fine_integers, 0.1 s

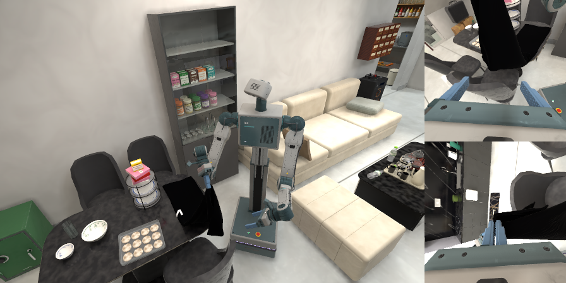R 640 -220 1289, 68 38 -63, -36 -57 -74, 3. L 665 27 1099, 1 -83 -56, -94 19 -29, 110. Camera 1448 114 2162, -79 -28 -55, -28 96 -8
64032,-21988,128938,-22006,8393,-7254,267,66487,2729,109949,13695,-19562,10384,11000

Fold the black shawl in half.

64029,-21985,128995,-21965,8401,-7254,42,66497,2726,109943,13691,-19564,10393,11000
